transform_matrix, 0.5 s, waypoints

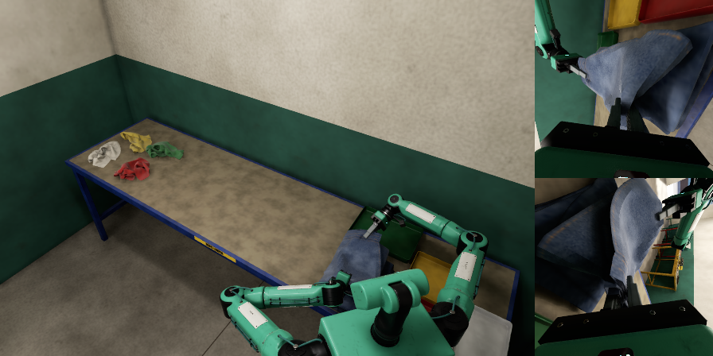R 621 -288 182, -29 78 -56, -20 52 83, 12. L 427 -97 182, 56 -61 -56, -37 41 -83, 10. Base. Camera -378 461 1470, 75 -20 -63, -26 -97 0
right matrix: -0.936 -0.198 -0.292 0.621 -0.353 0.522 0.777 -0.288 -0.001 0.830 -0.558 0.182; gripper: 0.012
left matrix: -0.737 -0.373 0.564 0.427 -0.676 0.411 -0.612 -0.097 -0.004 -0.832 -0.555 0.182; gripper: 0.010
base: 0.000 0.000 0.000

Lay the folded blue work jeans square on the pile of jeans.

right matrix: -0.940 -0.196 -0.279 0.621 -0.341 0.526 0.779 -0.288 -0.006 0.827 -0.562 0.184; gripper: 0.007
left matrix: -0.748 -0.367 0.553 0.426 -0.664 0.414 -0.623 -0.095 0.000 -0.833 -0.553 0.184; gripper: 0.006
base: -0.014 -0.034 0.032
